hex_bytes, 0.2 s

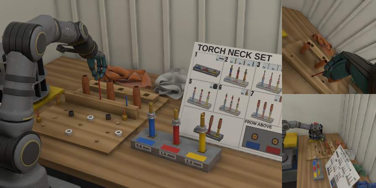R -178 651 1456, 1 100 0, 51 0 86, 2, tips 13 31 105, 18 47 104, 4 45 103. Base. Camera 792, -2 45 89, 100 5 0

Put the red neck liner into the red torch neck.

62976F708800800800FFF800800800800800800800800800800800800
